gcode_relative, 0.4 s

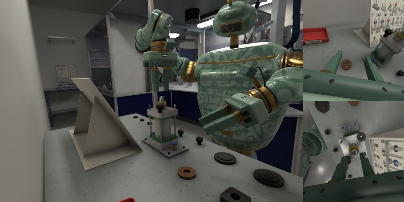R 496 -86 1068, 1 0 -100, 98 -19 1, 32. L 532 111 985, 60 -67 -44, -74 -67 0, 57. Base. Camera 893 317 1125, -64 -74 -18, -75 66 -5

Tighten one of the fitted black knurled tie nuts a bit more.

T1 G91 G1 X-12.9 Y-9.9 Z-1.1 A-0.6 B0.0 C47.2 S32.1
